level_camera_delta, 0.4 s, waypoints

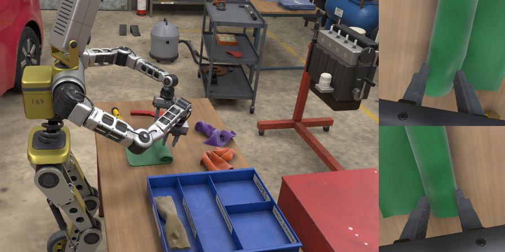R -16 1050 1701, -24 97 9, 95 21 23, 36. L -65 1049 1903, -18 97 -18, -95 -21 -22, 36. Base. Camera 1130, 4 49 87, 100 -7 0

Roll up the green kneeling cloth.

R505508501498500504500 L505510502499500503500 B500500500
